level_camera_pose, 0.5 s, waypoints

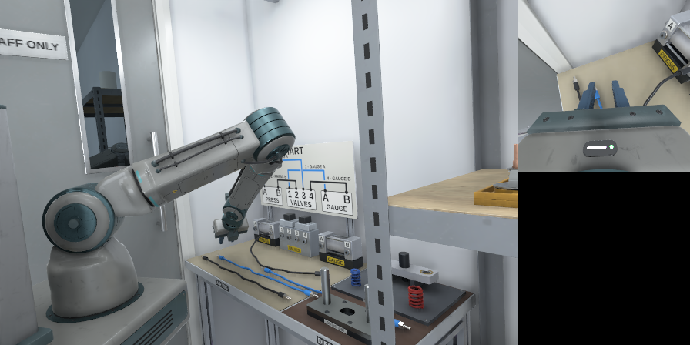R -142 317 1119, -27 64 72, 94 0 35, 31. Base. Camera 389, -1 8 100, 100 8 0
R465579530473564572594500535031 B500500500

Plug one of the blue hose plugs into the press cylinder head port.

R460588528463565567587499549031
